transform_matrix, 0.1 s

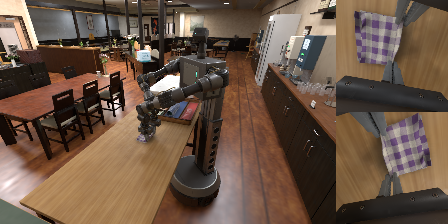R 433 -59 38, 7 4 -100, 64 -77 1, 8. L 517 11 38, -9 -8 -99, -64 77 0, 3. Base. Camera 841 1081 841, -38 -81 -45, -90 43 0
right matrix: 0.765 0.641 0.072 0.433 0.639 -0.768 0.042 -0.059 0.082 0.014 -0.997 0.038; gripper: 0.008
left matrix: -0.763 -0.639 -0.094 0.517 -0.634 0.769 -0.082 0.011 0.124 -0.003 -0.992 0.038; gripper: 0.003
base: 0.000 0.000 0.000

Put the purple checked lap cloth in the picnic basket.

right matrix: 0.762 0.639 0.106 0.432 0.643 -0.766 0.002 -0.058 0.082 0.067 -0.994 0.036; gripper: 0.023
left matrix: -0.764 -0.639 -0.094 0.516 -0.633 0.770 -0.082 0.011 0.125 -0.003 -0.992 0.038; gripper: 0.006
